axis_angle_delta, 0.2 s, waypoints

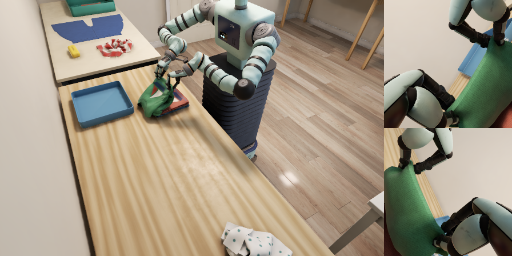R 500 -57 150, 43 -2 -90, 83 39 39, 0, tips 15 26 104, 18 39 104, 4 37 105. L 499 64 150, 42 3 -91, -88 27 -40, 2, tips 7 -24 104, 18 -36 103, 3 -40 106. Base. Camera 946 981 851, -39 -61 -69, -85 53 1

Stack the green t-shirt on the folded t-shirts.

right position: -1.3 -0.1 -1.3; rotation: -0.04 -1.00 0.02 2.0; thumb: 0.3 4.0 -2.4; index: -0.5 -2.7 -1.9; middle: 0.1 -1.3 -0.9
left position: -1.4 0.1 -1.3; rotation: 0.07 -1.00 0.02 2.1; gripper: 0.0; thumb: 1.2 -4.2 -2.3; index: -0.5 2.5 -1.7; middle: 0.2 1.6 -1.1
base: 0.0 0.0 0.0
